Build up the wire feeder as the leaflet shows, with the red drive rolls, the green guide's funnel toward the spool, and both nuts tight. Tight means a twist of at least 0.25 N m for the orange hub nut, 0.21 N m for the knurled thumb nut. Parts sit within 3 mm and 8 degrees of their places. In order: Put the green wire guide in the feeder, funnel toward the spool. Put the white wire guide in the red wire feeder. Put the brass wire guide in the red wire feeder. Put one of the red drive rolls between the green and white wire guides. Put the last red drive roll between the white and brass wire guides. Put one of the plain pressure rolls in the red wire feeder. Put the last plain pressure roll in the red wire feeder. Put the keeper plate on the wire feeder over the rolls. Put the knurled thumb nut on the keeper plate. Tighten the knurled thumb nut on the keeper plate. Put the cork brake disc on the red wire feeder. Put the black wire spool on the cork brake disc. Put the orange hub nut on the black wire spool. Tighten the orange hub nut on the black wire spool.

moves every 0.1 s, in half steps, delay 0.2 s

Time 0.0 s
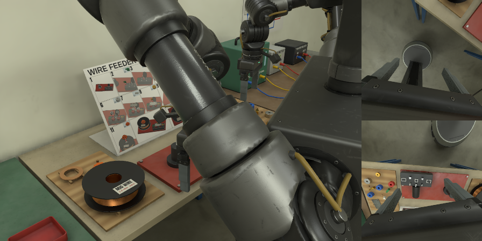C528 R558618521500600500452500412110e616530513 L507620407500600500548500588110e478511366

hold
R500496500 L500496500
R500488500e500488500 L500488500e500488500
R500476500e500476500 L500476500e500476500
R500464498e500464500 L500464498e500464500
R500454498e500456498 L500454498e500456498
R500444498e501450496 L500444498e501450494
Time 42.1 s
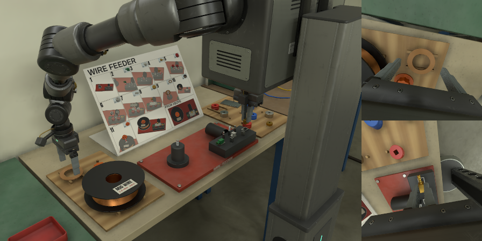C528 R563663552500600500570500428013e600569595 L399674493500600500434500575102e423560455

hold
R500500500
hold
hold
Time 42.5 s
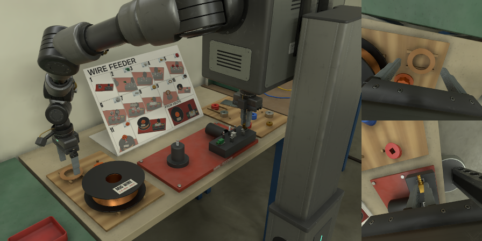C528 R564666552500600500570500428013e600570595 L399673493500600500434500575102e423560455

hold
hold
R500504502500502500500
R501508504500504500500
R501508504
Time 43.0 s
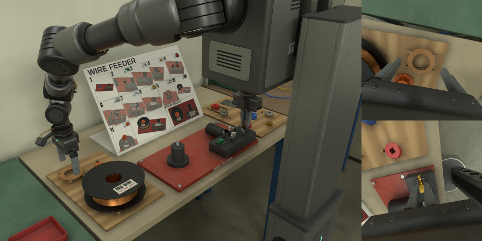C528 R563666552500600500569500428013e601571595 L399673493500600500434500575102e423560455

R500506502
R502504500
R504502499
R502500502
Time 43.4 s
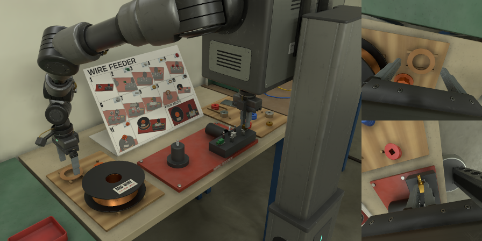C528 R563667553500600500568500427013e601571594 L399674493500600500434500575102e423560455

R499500504
R494500503
R494502499
R495502497
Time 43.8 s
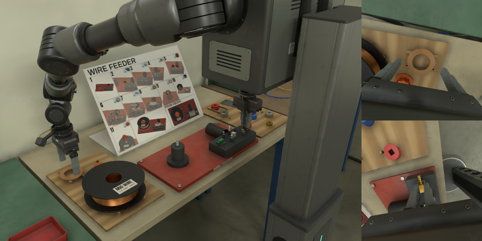C528 R564668553500600500568499427013e601571595 L399673493500600500434500575102e423560455

R499502496
R502502498
R504502499
R502502500
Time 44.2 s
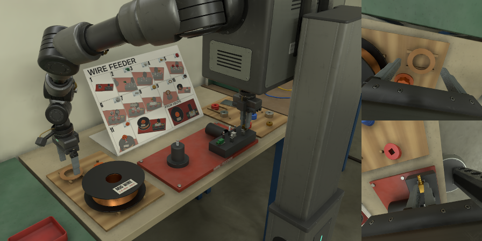C528 R563668553500600500568500427013e601571594 L399674493500600500434500575102e423560455

R498502500
R498504500
R498508500
hold
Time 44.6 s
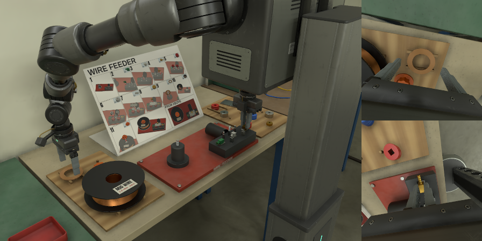C528 R563668553500600500568500427013e601572594 L399673493500600500434500575102e423560455

hold
hold
R500502500500500500514
R500502500500500500511
hold
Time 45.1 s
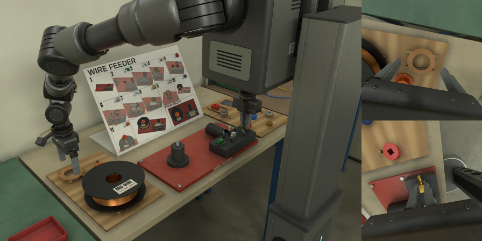C528 R563669553500600500569500427013e601572594 L399673493500600500434500575102e423560455

hold
hold
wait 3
R500490500
R500476502500498500538
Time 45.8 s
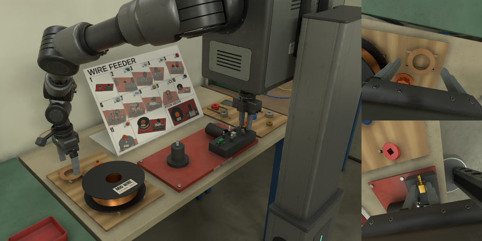C528 R563669553500600500569500427024e601572594 L399673493500600500434500575102e423560455

R501460506500492500500
R501452508500484500500
R504462514500472500500
R507478519500458500500
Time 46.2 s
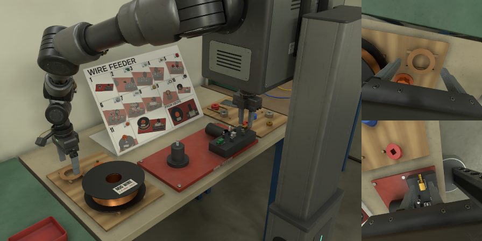C528 R564663554500600500571500430048e601568596 L399674493500600500434500575102e423560455

R510492529500444500500
R513498535500434500500e527476508
R516500540500424500500e529474508
R514500544500414500500e533474508
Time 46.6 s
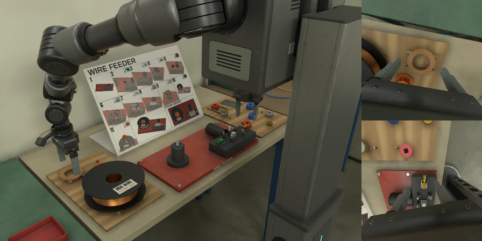C528 R565659559500600500593500462062e606563598 L399674493500600500434500575102e423560455

R514502546500408500500e533476506
R514500546500408500500
R514502544500408500500
R512506543500412500500
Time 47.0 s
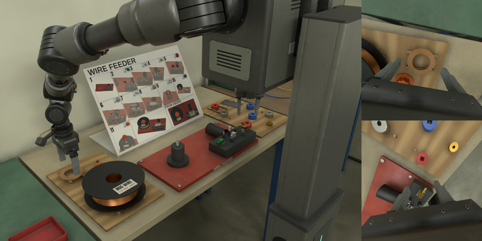C528 R568659569500600500597500524062e612558599 L399674493500600500434500575102e423560455

R511522539500422500500
R509540533500434500500
R509558525500448500500
R506564517500460502500
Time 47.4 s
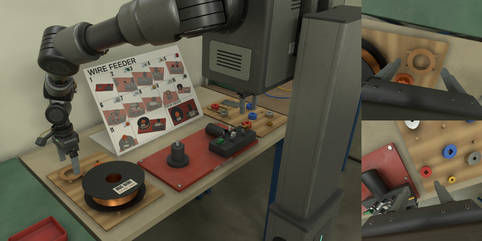C528 R570663576501600500573500568062e615558599 L399673493500600500434500575102e423560455

R506554511500474502500e491522493
R503536506500484500500
R501514504
R502504500
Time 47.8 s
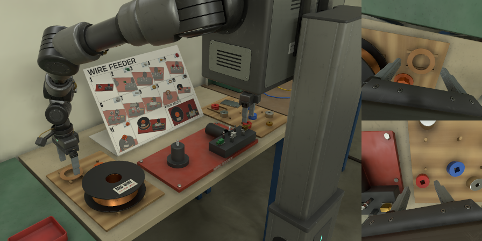C528 R571674579500600500554500584062e613562598 L399673493500600500434500575102e423560455

hold
hold
hold
hold
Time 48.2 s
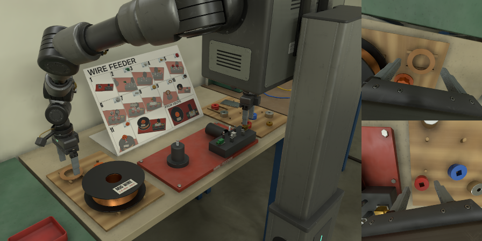C528 R572675580500600500552500585062e613562597 L399674493500600500434500575102e423560455

hold
R498500500500496500500
R498502502500494502500
R496512503500494502500
R498520502500494500500
R500520500
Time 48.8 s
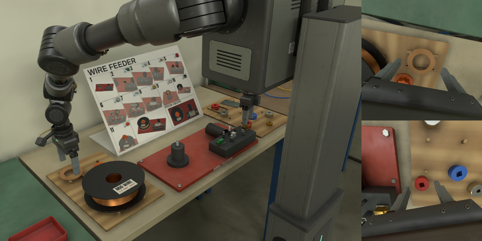C528 R571676580500600500550500587062e613563597 L399674493500600500434500575102e423560455

R500516502
hold
R500502500
hold
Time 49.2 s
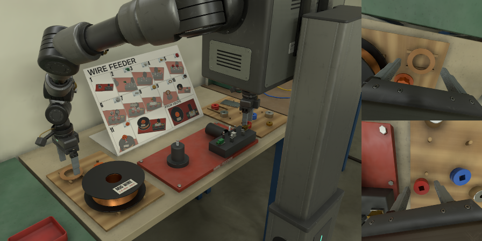C528 R571680580500600500548500588062e612565597 L399674493500600500434500575102e423560455

R500500500500500500460
R500500500500500500460
R500500500500500500460
R500500500500500500460
R500500500500500500490
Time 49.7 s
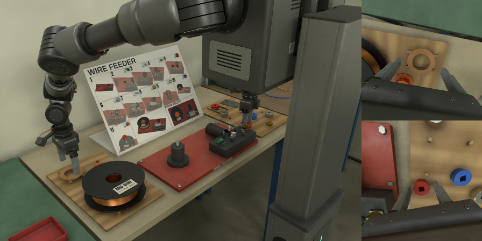C528 R571680580500600500548500588039e612565597 L399674493500600500434500575102e423560455

R500500500500500500490
R500500500500500500490
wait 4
R500492500
R500482498
R497464496
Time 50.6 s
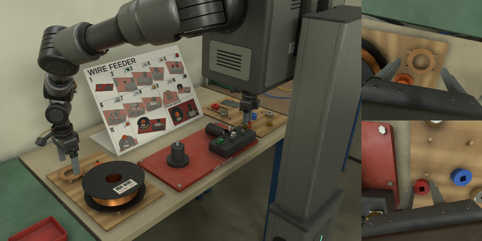C528 R571680580500600500548500588039e612565597 L399674493500600500434500575102e423560455

R495448493500502500500
R489430481500504500500
R483420468500506500500
R475424451500508500500
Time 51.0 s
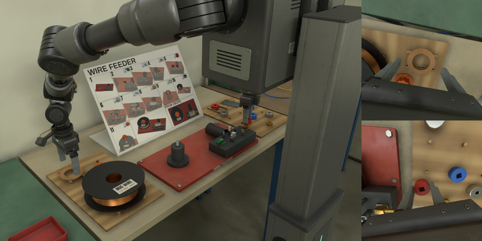C528 R570672579500600500549500587039e614560598 L399674493500600500434500575102e423560455

R467436438500510498500e451482513
R459452421500512498500e422498509
R453468412500514498500e401512502
R450484398500518500500e383528488
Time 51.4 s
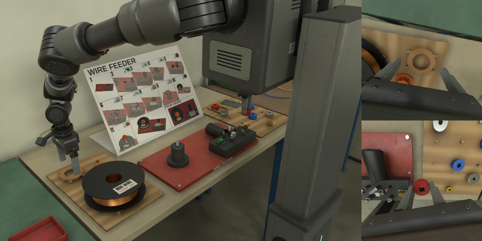C528 R564656567500600500555500583039e605556600 L399673493500600500434500575102e423560455

R449494394500518500500e371538475
R452498398500516500500e370538465
R453500408500516500500e367522460
R461500423498514500500e381504460
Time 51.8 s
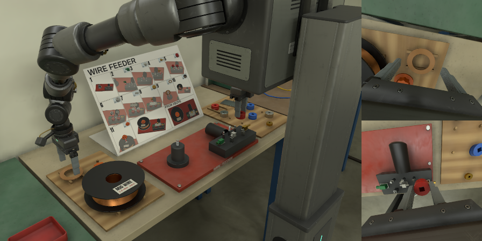C528 R555654548500600500564500577039e580563596 L399674493500600500434500575102e423560455

R469502438498510500500e408504462
R479512452500508500500
R487522467500506500500
R493528481
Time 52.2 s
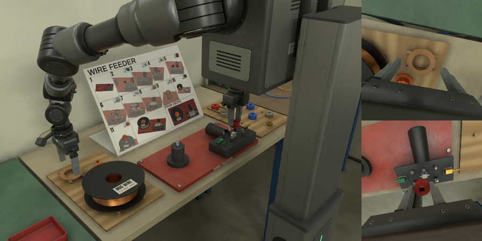C528 R547655532500600500571500571039e561565588 L399674493500600500434500575102e423560455

R497524492
R498514498
hold
hold
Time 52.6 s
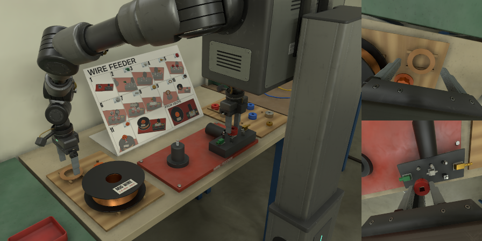C528 R546660530500600500572500570039e560569585 L399673493500600500434500575102e423560455

hold
hold
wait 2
R500502500
R500506500
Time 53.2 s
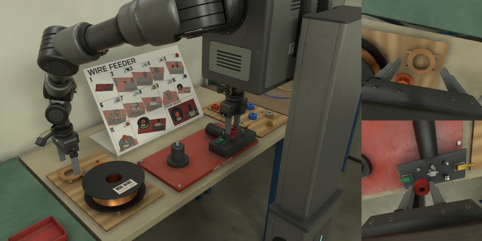C528 R546660530500600500572500570039e560569585 L399674493500600500434500575102e423560455

R500512500
R500514500
R502512500
R502508500
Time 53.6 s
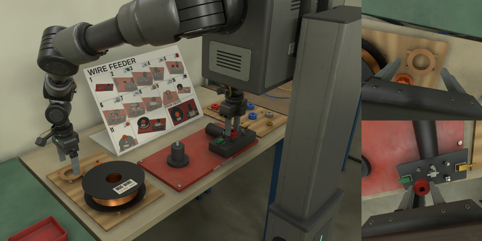C528 R546662530500600500572500570039e561571585 L399674493500600500434500575102e423560455

R502504502
R501500504
R496500503
R494500499
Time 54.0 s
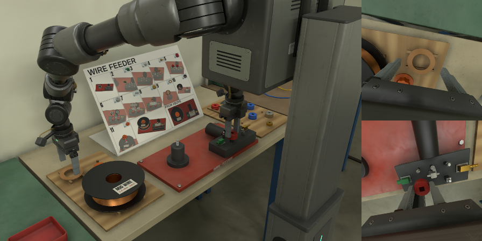C528 R546664530500600499572501570039e563572585 L399674493500600500434500575102e423560455

R495500497
R499498494
R503498495
R506500497
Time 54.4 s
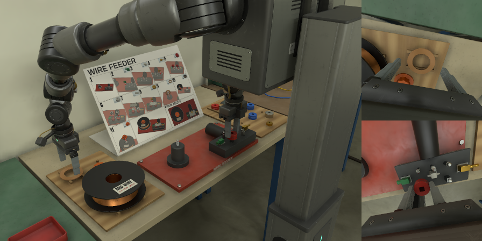C528 R546664530500600500572500570039e562572585 L399673493500600500434500575102e423560455

R504500501
R501500504
R498500502
R498502498
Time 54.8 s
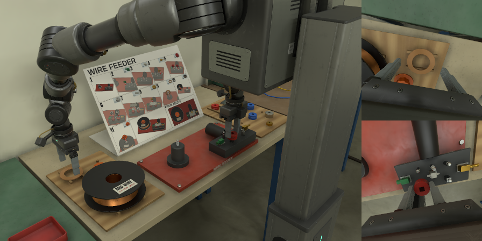C528 R546664530500600500572500570039e563572585 L399674493500600500434500575102e423560455

R499512496
R500520498
R500520498
R500516498
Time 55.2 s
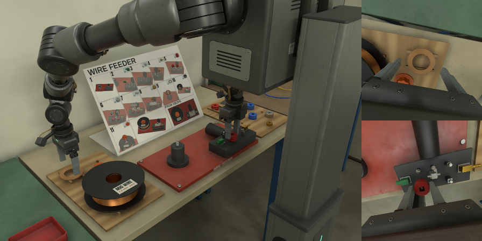C528 R546667530500600500572500570039e563574584 L399674493500600500434500575102e423560455

R500508498
hold
hold
R500500498500500500515
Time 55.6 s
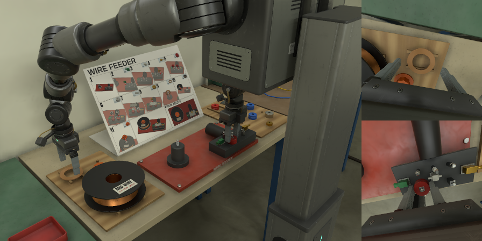C528 R546669530500600500572500570039e564575584 L399674493500600500434500575102e423560455

R500500498500500500507
hold
hold
hold
hold
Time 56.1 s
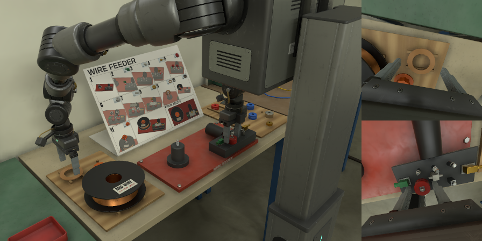C528 R546669529500600500572500570046e564575584 L399674493500600500434500575102e423560455

hold
R500500500
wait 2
R500490500
R502478502500500500516
R501458506
R499446510
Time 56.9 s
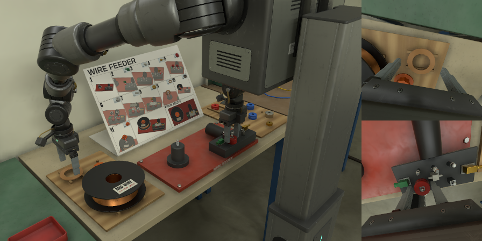C528 R546667529500600500572500570046e563574584 L399674493500600500434500575102e423560455

R497450525
R499464538500502498500
R498482559
R497496577e558464538
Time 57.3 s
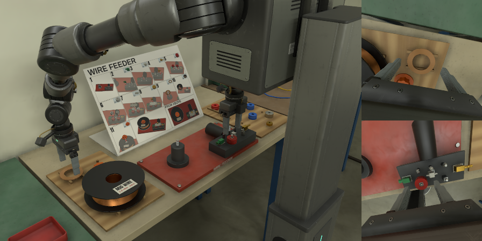C528 R546658533500600500572500570062e564566589 L399674493500600500434500575102e423560455

R495502598500502500500e570462539
R491500612e574458538
R489500623e573462532
R487500629500502502500e562464524
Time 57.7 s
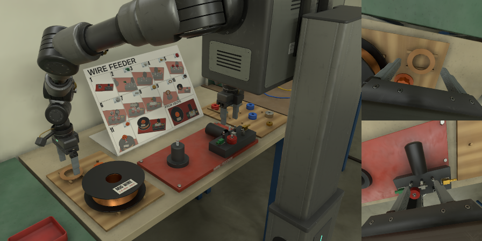C528 R545657550500600500573500569062e576559596 L399673493500600500434500575102e423560455

R490502633
R492504632500502500500
R492504630500502500500
R491502626
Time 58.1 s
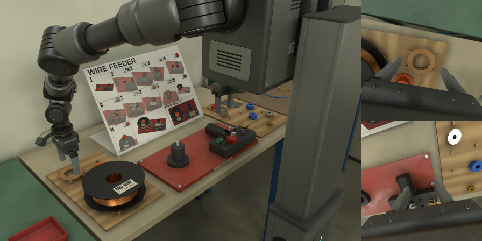C528 R542657579500600500574500568062e587552601 L399674493500600500434500575102e423560455

R495498624502502500500
R497498622502504500500
R497502611
R498512603
